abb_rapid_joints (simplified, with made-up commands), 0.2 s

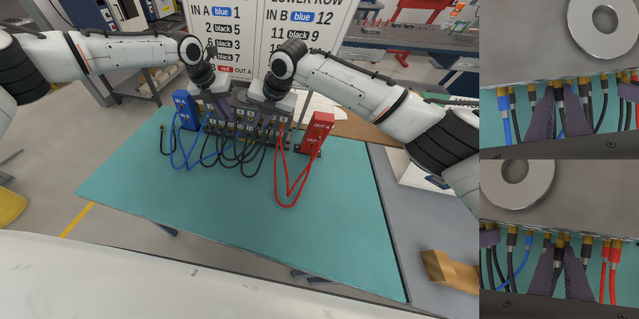R joints 83 9 -78 70 69 -80 68, 604 22 992, 31 17 -94, -10 -97 -21, 15. L joints 100 33 -107 75 103 -59 36, 627 143 992, 27 -28 -92, -10 -96 26, 15. Torso joints 405. Base. Head 10 52. Camera 145 13 1367, 61 11 -79, 17 -98 0
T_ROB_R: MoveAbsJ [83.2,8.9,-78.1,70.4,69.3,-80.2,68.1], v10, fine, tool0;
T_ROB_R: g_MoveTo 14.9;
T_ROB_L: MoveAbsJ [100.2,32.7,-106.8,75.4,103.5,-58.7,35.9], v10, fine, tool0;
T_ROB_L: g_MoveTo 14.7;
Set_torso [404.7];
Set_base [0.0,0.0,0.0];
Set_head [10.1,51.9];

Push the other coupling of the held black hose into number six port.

T_ROB_R: MoveAbsJ [83.3,8.7,-78.0,69.7,69.4,-80.2,67.6], v20, fine, tool0;
T_ROB_R: g_MoveTo 0.0;
T_ROB_L: MoveAbsJ [100.4,33.0,-106.8,75.9,103.8,-59.2,35.9], v20, fine, tool0;
T_ROB_L: g_MoveTo 0.0;
Set_head [10.0,51.8];
